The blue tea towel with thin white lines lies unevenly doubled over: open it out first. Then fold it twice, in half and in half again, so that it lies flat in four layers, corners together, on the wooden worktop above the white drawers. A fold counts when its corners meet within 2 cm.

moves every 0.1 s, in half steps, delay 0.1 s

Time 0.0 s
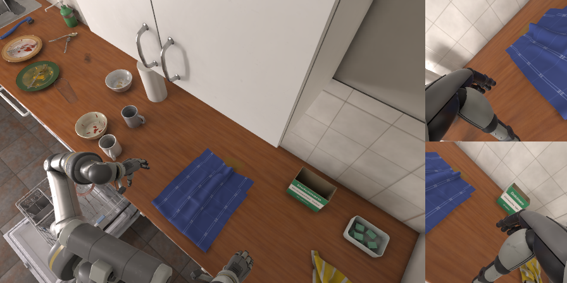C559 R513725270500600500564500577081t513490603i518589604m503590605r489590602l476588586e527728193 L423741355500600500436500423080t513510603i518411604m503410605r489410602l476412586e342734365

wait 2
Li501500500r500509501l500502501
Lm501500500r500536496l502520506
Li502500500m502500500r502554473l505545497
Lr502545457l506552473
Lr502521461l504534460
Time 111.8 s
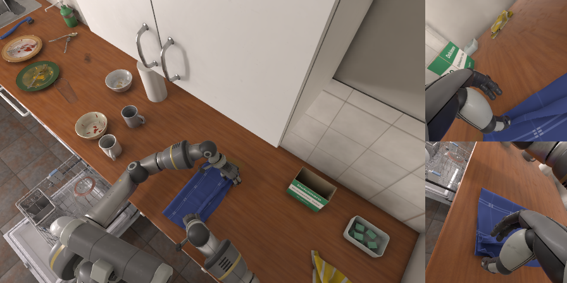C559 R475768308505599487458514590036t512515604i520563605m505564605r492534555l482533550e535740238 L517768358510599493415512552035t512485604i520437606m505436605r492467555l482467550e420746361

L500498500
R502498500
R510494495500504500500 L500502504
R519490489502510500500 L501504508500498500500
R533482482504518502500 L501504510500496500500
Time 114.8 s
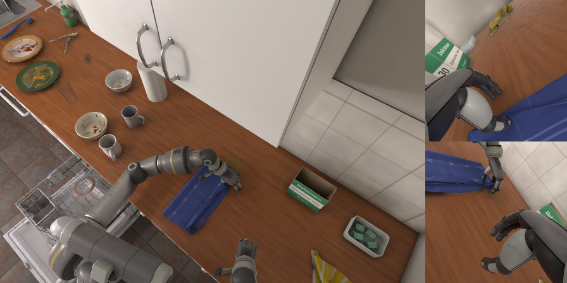C559 R522751283500600500525500597036t512515604i520563605m505564605r492534555l482533550e526739190 L517775354510599494413512549035t512485604i520437606m505436605r492467555l482467550e418750362

L482500469
L480500471
L482500471
L482500471e481496509
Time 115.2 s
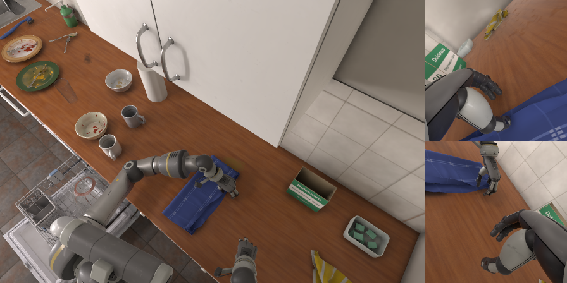C559 R522751283500600500525500597036t512515604i520563605m505564605r492534555l482533550e526739189 L513775346511599494413512548035t512485604i520437606m505436605r492467555l482467550e414751364

L480500469e481494509
L480500471
L482500471
L482500473
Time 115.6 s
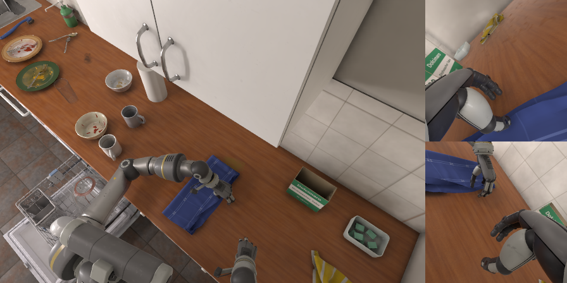C559 R522751283500600500525500597036t512515604i520563605m505564605r492534555l482533550e526739189 L509775340511599494413512549035t512485604i520437606m505436605r492467555l482467550e410750366

L482500477
L489500485
hold
hold
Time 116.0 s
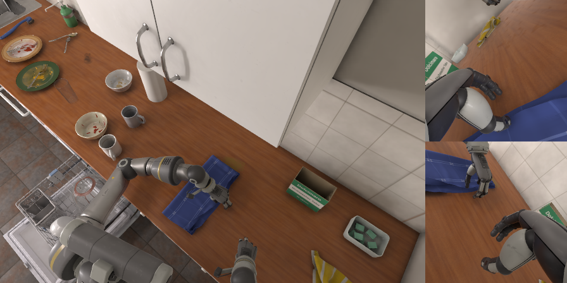C559 R522751283500600500525500597036t512515604i520563605m505564605r492534555l482533550e526739189 L506775335511599494413512549035t512485604i520437606m505436605r492467555l482467550e408750367

hold
hold
L491500489
L480500477
L476500472
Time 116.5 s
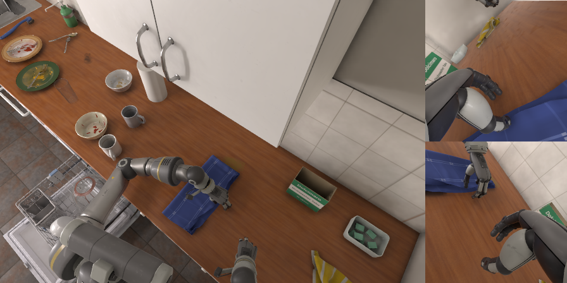C559 R522751283500600500525500597036t512515604i520563605m505564605r492534555l482533550e526739190 L504775333511599494413512549035t512485604i520437606m505436605r492467555l482467550e407750367

L476500468
L476500468e484492505
L474500470
L474500470
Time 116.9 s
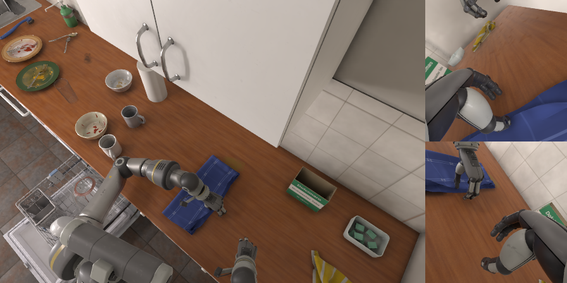C559 R522751283500600500525500597036t512515604i520563605m505564605r492534555l482533550e526739189 L499775327511599494413512549035t512485604i520437606m505436605r492467555l482467550e404750369

L476502470
L476502470
L474500468
L474500468
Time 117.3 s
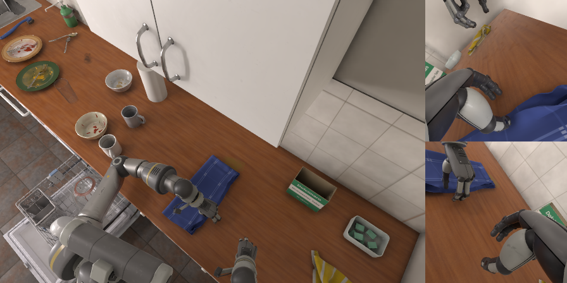C559 R522751283500600500525500597036t512515604i520563605m505564605r492534555l482533550e526739189 L494775321511599494413512548035t512485604i520437606m505436605r492467555l482467550e401750369

L474500470
L474500470
L476500470e494492502
L476500470
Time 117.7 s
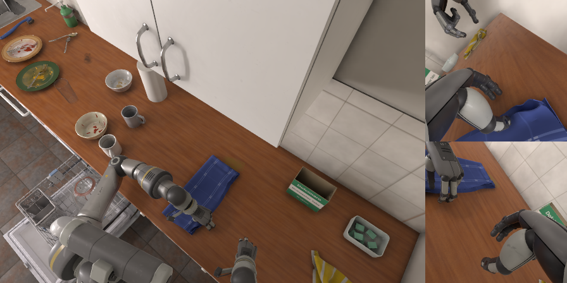C559 R522751283500600500525500597036t512515604i520563605m505564605r492534555l482533550e526739189 L488775314511599494413513549035t512485604i520437606m505436605r492467555l482467550e399750370

L474500470
L476502472
L480500477
L489500487
